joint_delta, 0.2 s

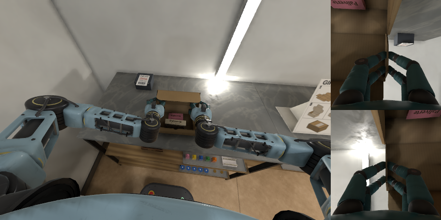R joints 57 43 -90 126 -10 -84 3, 513 -110 165, 92 -2 -40, 3 100 1, 0, tips 19 -5 129, 19 7 128, -19 8 130, -19 -5 129. L joints 70 38 -103 125 -3 -90 13, 508 97 164, 91 6 -41, -7 100 -1, 0, tips 19 9 130, 19 -4 131, -19 -6 129, -19 7 130. Torso joints 683. Base. Head 7 53. Camera 128 9 615, 60 7 -80, 12 -99 0

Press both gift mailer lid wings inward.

R497491498497492491504500t500518489i500475484m500471480r500528481 L497491498497493493501500t500479488i500531478m500526483r500470480 B500500500 E501500
